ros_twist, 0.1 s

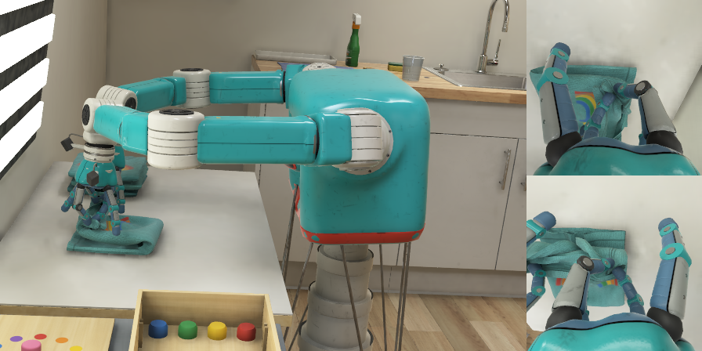R 550 -19 805, 13 12 -98, -68 -71 -18, 0, tips 0 -8 120, 76 0 122, 0 5 118, -75 0 122. L 544 115 804, 8 9 -99, 65 75 12, 1, tips 0 8 120, 75 0 122, 0 -6 119, -85 0 117. Base. Camera 296 1572 1343, -6 -96 -28, -100 4 8

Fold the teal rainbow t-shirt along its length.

right_twist: {linear: {x: 0.045, y: 0.003, z: -0.055}, angular: {x: 0.05, y: -0.01, z: -0.08}}
right_gripper: {position: 0.000}
right_thumb: {thumb_x: 0.000, thumb_y: 0.000, thumb_z: 0.000}
right_index: {index_x: 0.000, index_y: 0.000, index_z: 0.000}
right_middle: {middle_x: 0.000, middle_y: 0.000, middle_z: 0.000}
right_ring: {ring_x: 0.000, ring_y: 0.000, ring_z: 0.000}
left_twist: {linear: {x: 0.043, y: 0.003, z: -0.057}, angular: {x: 0.04, y: 0.00, z: -0.08}}
left_gripper: {position: 0.000}
left_thumb: {thumb_x: 0.000, thumb_y: 0.000, thumb_z: 0.000}
left_index: {index_x: 0.000, index_y: 0.000, index_z: 0.000}
left_middle: {middle_x: 0.000, middle_y: 0.000, middle_z: 0.000}
left_ring: {ring_x: 0.000, ring_y: 0.000, ring_z: 0.000}
cmd_vel: {linear: {x: 0.000, y: 0.000}, angular: {z: 0.00}}
